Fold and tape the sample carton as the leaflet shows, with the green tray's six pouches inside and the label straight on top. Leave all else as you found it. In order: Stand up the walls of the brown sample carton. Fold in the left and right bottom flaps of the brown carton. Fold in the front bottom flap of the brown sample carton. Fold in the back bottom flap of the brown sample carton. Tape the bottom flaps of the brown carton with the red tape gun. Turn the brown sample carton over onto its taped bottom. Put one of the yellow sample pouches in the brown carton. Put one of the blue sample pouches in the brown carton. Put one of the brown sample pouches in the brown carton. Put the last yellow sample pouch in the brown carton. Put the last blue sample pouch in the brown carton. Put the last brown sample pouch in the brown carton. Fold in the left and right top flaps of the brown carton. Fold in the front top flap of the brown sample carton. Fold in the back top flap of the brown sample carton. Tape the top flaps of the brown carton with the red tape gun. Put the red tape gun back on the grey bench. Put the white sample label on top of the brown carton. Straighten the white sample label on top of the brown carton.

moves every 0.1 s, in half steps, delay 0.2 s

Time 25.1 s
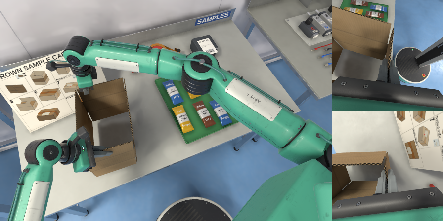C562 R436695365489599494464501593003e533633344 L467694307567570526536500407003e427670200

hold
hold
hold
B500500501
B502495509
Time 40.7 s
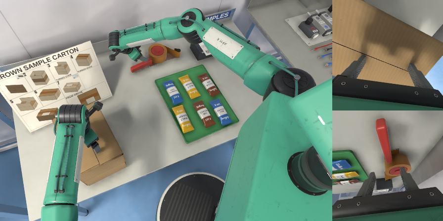C562 R487739451551579534445500584058e537648410 L441716324500600500570500429100e452659231

R500498498
hold
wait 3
R500496496
hold
hold
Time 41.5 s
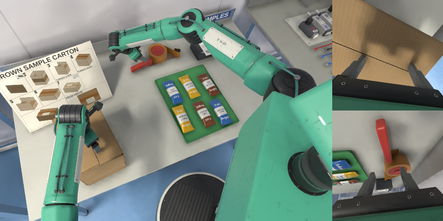C562 R487739451551579534445500583058e537648410 L441716324500600500570500429100e452659231

hold
R521528517
R540558538500498498500
R542574534
R531572517e489556471
R524562509e487552469
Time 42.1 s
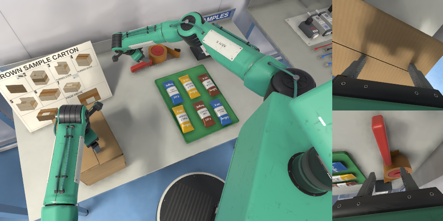C562 R491745456552579534445500583058e538653409 L441716324500600500570500429100e452659231

R518546507e489544471
R514528503e491532478
R510514500
hold
R502500496
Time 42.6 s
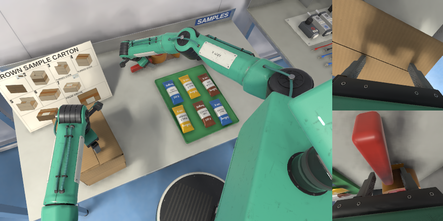C562 R497761460552579534444501583058e536664404 L441716324500600500570500429100e452659231

hold
R502496496500500500460
R502496496500500500460
R502496498500500500460
R502496496500500500463
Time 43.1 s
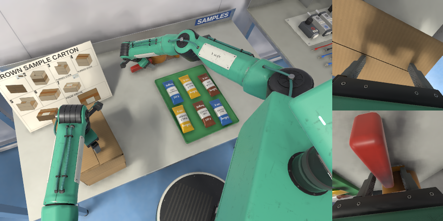C562 R497762460552579534444501583058e536665403 L441716324500600500570500429100e452659231

hold
hold
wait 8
R504494496
hold
R502494496
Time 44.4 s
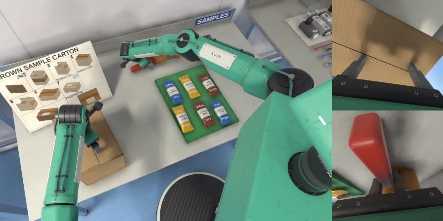C562 R497762460551579534444501583022e536665403 L441716324500600500570500429100e452659231

hold
hold
R502484496
R502472496
R504454500502500500500
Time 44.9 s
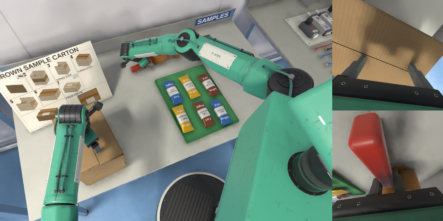C562 R497761459551579534444501583022e537664404 L441716324500600500570500429100e452659231

R502438498502500500500
R497420484496500508500
R489410469489500516500e544426548
R478406461487502519500e540430538
R460406450485502521500e529442525
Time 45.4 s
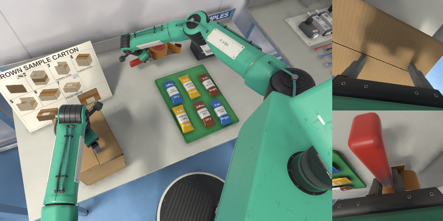C562 R496745457545584531444500583022e547648416 L441716324500600500570500429100e452659231

R449410444485500523500e519452517
R441412439485500525500e514458511
R437414433483502525500e506462504
R433418429483502525500
R427418431483502527500
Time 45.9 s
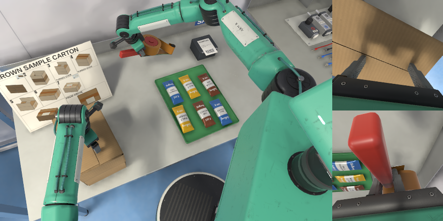C562 R484724444527595518444500583022e554635421 L441716324500600500570500429100e452659231

R425416429483500529500
R421412424483500531500
R420412420483502531500e482478493 Le500504504
R414412418483502531500e472478489
R410410416483500531500e471488487
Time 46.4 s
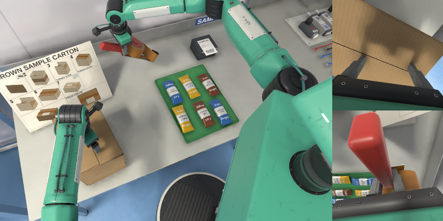C562 R464702425500600500445500584022e556629422 L441716324500600500570500429100e452658231

R408414410480500533500e465488484
R410418404480502533500
R410424404480502533500
R408430406482502533500
R412438412482502533500e455504476
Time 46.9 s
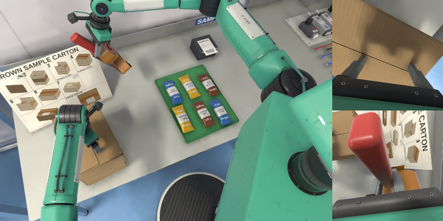C562 R440680401470594482447499585022e551624419 L441716324500600500570500429100e452658231

R414444414480500535500e457506476
R418452418480500535500
R423464422482502533500
R437488433485502531500
R453514444487500529500
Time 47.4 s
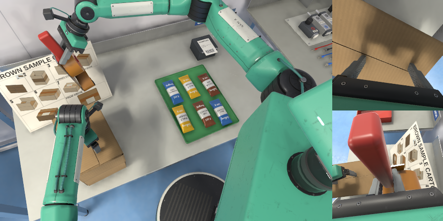C562 R416666378443575467448498585022e541626414 L441716324500600500570500429100e452658231

R478544461491500518500e488544489
R501566472e490538492
R511566480e500532496
R515556483e496528496
R515538481e500516498
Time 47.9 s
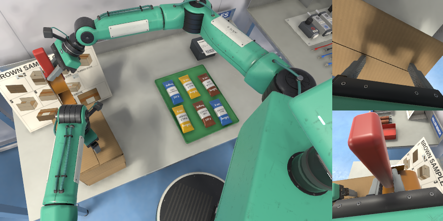C562 R409676367432562461448497586022e537636411 L441716324500600500570500429100e452658231

R517524477
R517510477
R515502477
R513498477
R511496478
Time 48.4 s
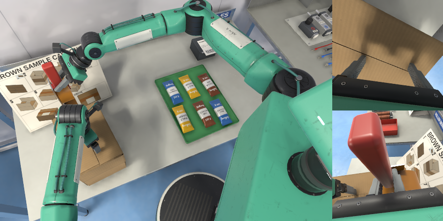C562 R412684362430562463449494586022e539639412 L441716324500600500570500429100e452658231

R509496484
hold
hold
R506490490
R508482490
R506474492
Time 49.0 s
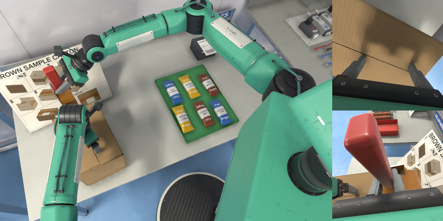C562 R413684361430561463449493586023e539638412 L441716323500600500570500429100e452658231

R504472494
R502474494
R500474496
R496470504
R492466510
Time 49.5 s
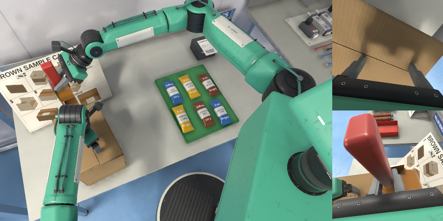C562 R413679361431562463449494586023e539636413 L441716323500600500570500429100e452658231

R496462510e492490496
R500460502e496484498
R508468490e498482500
R515478479
R515490473504500502500
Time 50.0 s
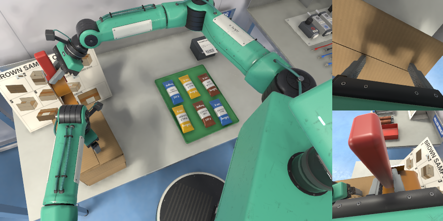C562 R412670363432562461448497586022e539633413 L441716323500600500570500429100e452658231

R515502473504500504500
R515508477504500504500
R513506483504500502500
R513500481506500502500
R515496475
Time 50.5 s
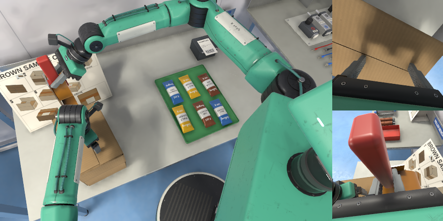C562 R415671357430561463449494586022e540631414 L441716323500600500570500429100e452658231

R515496477502500502500
R513498481
hold
hold
hold
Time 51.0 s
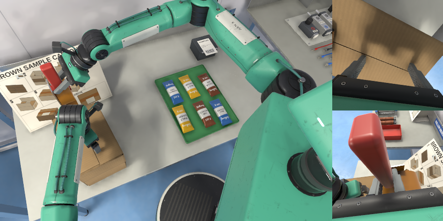C562 R418671353430561464449492586022e540630414 L441716323500600500570500429100e452658231

hold
hold
R502498498
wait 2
R504500496 L496490504504504496504
R506504494 L487478511510508490508
R506504492502500500500 L473472511519516479500
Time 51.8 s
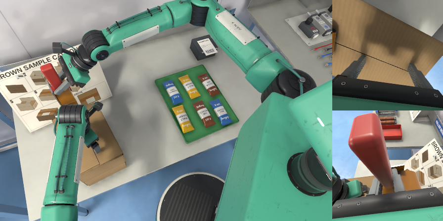C562 R418671352430561464449492586022e540630414 L441716324501600501570500428100e452658231

R509504488 L460474504528522465500
R509504484502500500500 L446484500534524458500
R511504480504500500500 L442494499534522454500
R515504475504500502500 L450504506528516459500
R521506469506500502500 L463514510521508469500
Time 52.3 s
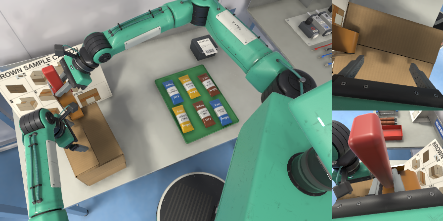C562 R420671349429561465449490586022e541630414 L429711326535591522555499416108e453662231

R532506455510500504500e492494496 L484520505513504483500
R539506440516500507500 L498520498
R543506428518500509500
R546508422520498509500
R548508416522498509500
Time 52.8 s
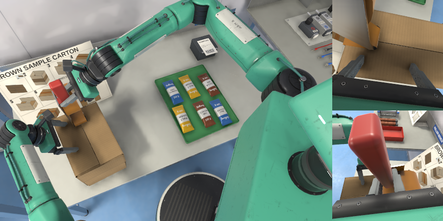C562 R428671337425559472451477584022e539629413 L424715327550582529551500414107e455663238

R550508412522500511500
R550510408522500511500e454520466
R550512410522498511500e448516458
R552514412522498511500e444510451
R554514414522500511500
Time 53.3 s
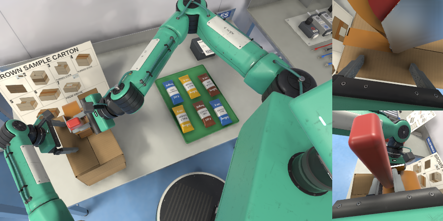C562 R440672317418555483454456577022e532633408 L424715327549582529551500414108e455663238

R552516412522500511500
R548520412522498511500
R546522414520498511500e440522419
R544524420518498511500e444516413
R539524428516500509500
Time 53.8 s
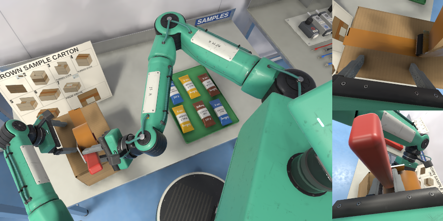C562 R454677293411545496463432563022e512638386 L424715327549582529551500414108e455664238

R535522438514500507500
R530518447510500504500
R528514455508500502500
R526512465506498502500
R521508471502498500500
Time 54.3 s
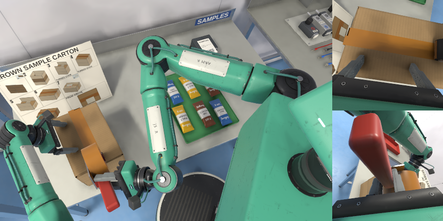C562 R462682278407537502469420552022e502641368 L423715327549582529551500414107e455663238

R519494475e493500478
R517486475
R517490473498500500500 L504502498
R519504473
R515518479
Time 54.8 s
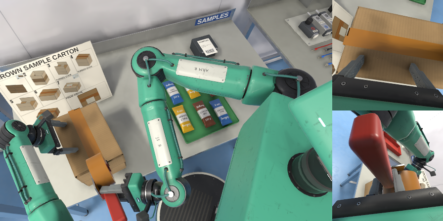C562 R467682270407537502469420551022e499643357 L423715327549582529551500414107e455663238

R510528490
R504528502
R500522508
R493514514e503498514
R491510518e503492518
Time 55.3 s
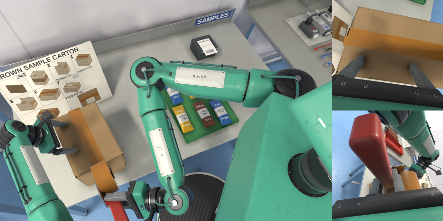C562 R469688267407537502469420551022e498648353 L423715327549582529551500414107e455663238

R493512514e503498514
R498518506e504508506
R500524502504500502500e502510500
R502522506502500502500e504510504
R495498520490500496500e512502539
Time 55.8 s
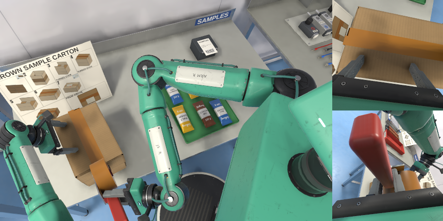C562 R467693270407537502469420551022e499649356 L423715327549582529551500414107e455663238

R484476533479500487500e521488571
R480464541473500485500e528484581
R480464539475500485500e530484577
R485474531478500489500e527486561
R489482524486500493500
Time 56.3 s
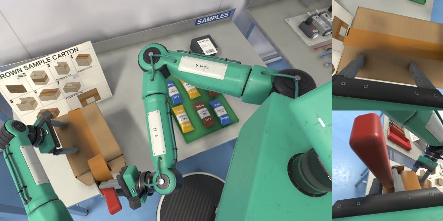C562 R463690277413549493459438567022e506649372 L423715327549582529551500414108e455663238

R493490512496500498500
hold
R500496502
hold
R502494500
R513490487
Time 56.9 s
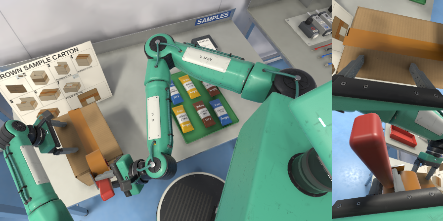C562 R461688280415552489457445572022e508648378 L423715327549582530551500414108e455663238

R521486475
R517490479
hold
R504496498
hold
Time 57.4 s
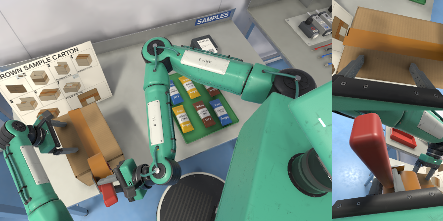C562 R463687277415551489457444571022e506648374 L423715327549582530551500414108e455663238

R504494498 L502500498
R506474490502500502500 L494486494
R511452484502502500500 L483468487
R520452491491512484500e492486492 L473446479
R528464507478524465500e502502504 L467434474
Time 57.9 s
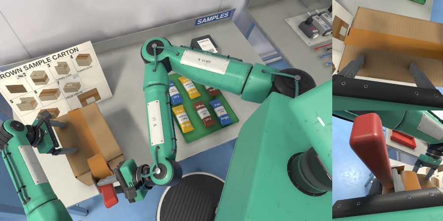C562 R464682275415552490457444571022e505646372 L421712326549582529551500414108e454662238

R536472538474526455500e519512533 L469430475
R541476568476522451500e537514568 L477434481
R540486590478518455500e554510589 L488458491
R539496602482512459500 L500484498
R539506610488508463500
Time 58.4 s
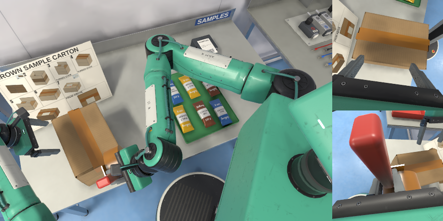C562 R472675284438578491458476587022e508648378 L413697320549582529551500414108e452654236

R539512614492504466500
R537516620493502468500
R532518626495500468500
R532522630497500470500
R534528630499498472500
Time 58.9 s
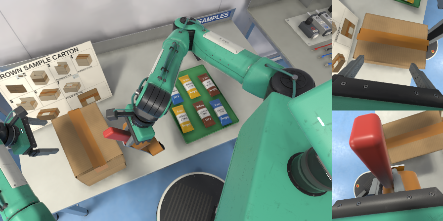C562 R482679318470594484458502591022e536651408 L413696320549582529551500414108e451653236

R536532628501496472500 L502498498
R534532628503496472500e592490544
R530536632505496474500e581488534
R528540635507494474500e569490525
R530544636507494474500e555492517
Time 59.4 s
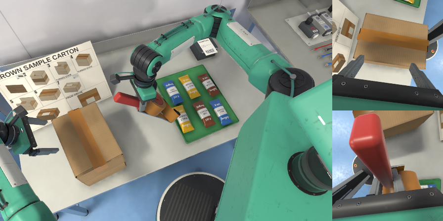C562 R490687350492598483457512590022e559650421 L413696320549582529551500414108e451653236

R530546636509494474500e545494512
R526552637513492477500e526498505
R518558637515492477500e512500503
R514564633515494477500
R514566629517494477500
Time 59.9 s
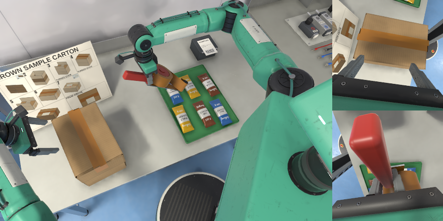C562 R497701388515598491453515587022e575648426 L414696321549582529551500414108e451653236

R514566623519492477500
R511566619521492479500
R503566612521492481500
R497568608523492481500e443518481
R495568604523492483500e437522477
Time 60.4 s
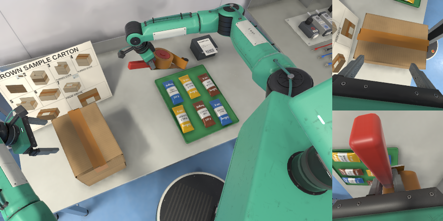C562 R499722426536593508450512586022e571652424 L413696321549582529551500414108e451653236

R498564598523494485500e435524475
R498564586523494485500
R497560574523494487500
R497556564523494489500
R499554556521496489500
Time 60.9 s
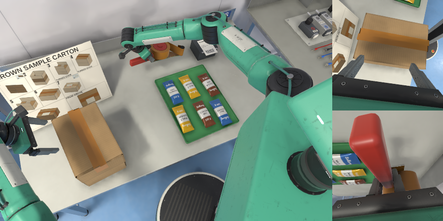C562 R498741451547584526446505584022e557659418 L413696321549582529551500414108e451653236

R498550534
R500550510
R502544498506498498500
R502536496
R500524498
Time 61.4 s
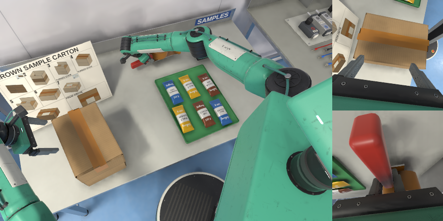C562 R498757460551579534444501583022e546668409 L413696321549582529551500414108e451653236

R500514496502500500500
R502506496
R502498496
R500494496502500498500
hold
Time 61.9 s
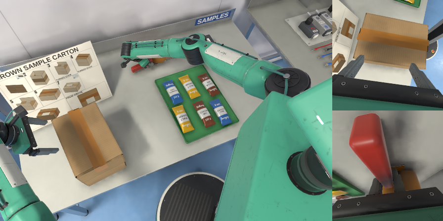C562 R498762460550579534444500583022e544672405 L413696320549582529551500414108e451653236

hold
hold
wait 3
L504498494
hold
hold
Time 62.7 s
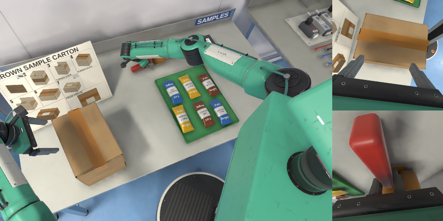C562 R498762460551579534444500583022e543672404 L413696320549582529551500414108e451653236

hold
R504496496500500498528
hold
hold
R502496496502500500500
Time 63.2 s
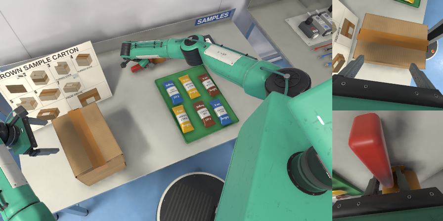C562 R498762460551579534444501583050e542672404 L414696320549582529551500414108e451653236

hold
hold
R500484494500500500508
R494464490
R489440485
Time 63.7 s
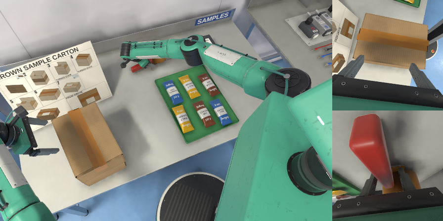C562 R498761460551579534444500583058e543672405 L414697320549582529551500414108e451653236

R483420479e507456524
R477404479500500500504
R473400479
R479420483
R490460490
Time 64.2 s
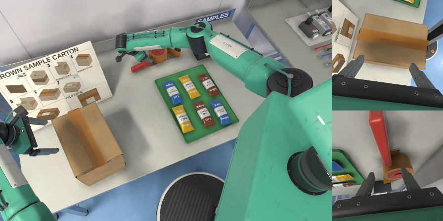C562 R492740455551579535443500582062e547660413 L414696320549582529551500414108e451653236

hold
hold
hold
B501503498
B504513491
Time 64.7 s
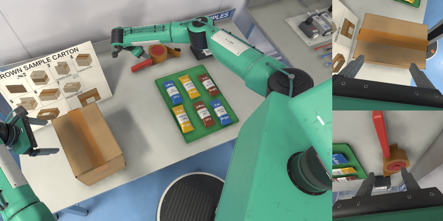C562 R490736454551579534444501583062e547658413 L414697320549582529551500414108e451653236

B508527480
B512540470
B516549463
B518554460
B518555458
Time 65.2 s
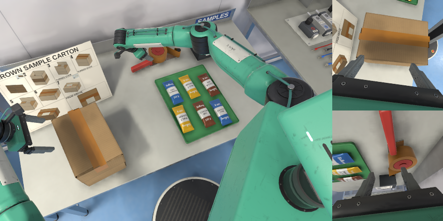C562 R495736450553579531450501586062e548658406 L409696322551582525545500411108e443653235

B517552460
B515546465
L504496498 B512536472
B508524481
B503511492
